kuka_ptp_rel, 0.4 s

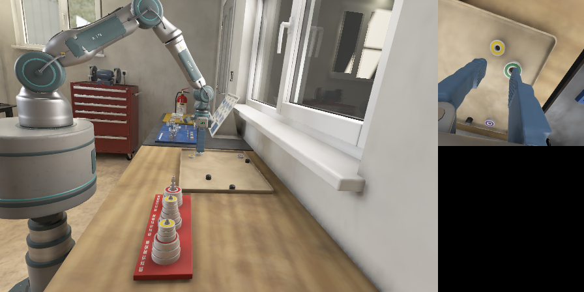R joints 3 48 96 -5 37 23, 607 -44 841, -2 -5 -100, 38 92 -5, 46. Torso joints 200. Base. Camera 116 -991 1156, 51 81 -27, 86 -51 9

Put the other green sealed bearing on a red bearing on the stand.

PTP_REL {A1 1.66, A2 -0.87, A3 0.93, A4 13.86, A5 -1.90, A6 -14.19}
